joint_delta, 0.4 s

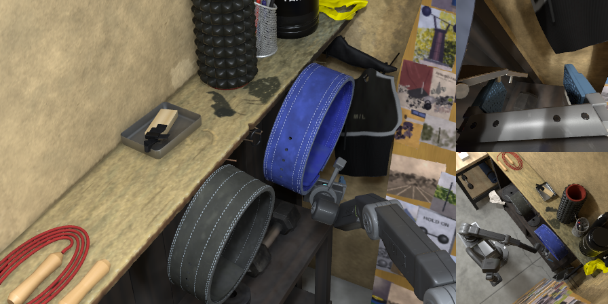R joints 48 99 37 -151 35 -6, 491 -553 731, 42 -87 -25, -90 -36 -24, 92. Camera -121 852 2031, 43 -66 -62, -86 -50 -6

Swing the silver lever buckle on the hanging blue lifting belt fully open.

R479495547514579521500
